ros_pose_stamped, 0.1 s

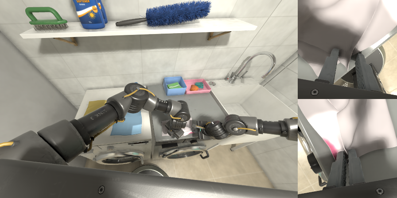R 441 -289 321, 36 19 -91, 93 4 38, 7. L 396 -130 317, 2 -2 -100, -72 -69 0, 29. Base. Head 5 50. Camera 127 6 1008, 64 6 -77, 9 -100 0
right_pose: {position: {x: 0.4414, y: -0.2894, z: 0.3206}, orientation: {x: 0.662, y: 0.719, z: 0.198, w: 0.069}}
right_gripper: {position: 0.0066}
left_pose: {position: {x: 0.3963, y: -0.1300, z: 0.3175}, orientation: {x: 0.920, y: -0.392, z: 0.013, w: 0.005}}
left_gripper: {position: 0.0292}
base: {forward: 0.0000, left: 0.0000, turn_left: 0.000}
head: {pan: 0.089, tilt: 0.871}

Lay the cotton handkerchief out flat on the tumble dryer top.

right_pose: {position: {x: 0.4415, y: -0.2893, z: 0.3207}, orientation: {x: 0.662, y: 0.719, z: 0.198, w: 0.069}}
right_gripper: {position: 0.0063}
left_pose: {position: {x: 0.3979, y: -0.1284, z: 0.3173}, orientation: {x: 0.920, y: -0.392, z: 0.013, w: 0.005}}
left_gripper: {position: 0.0276}
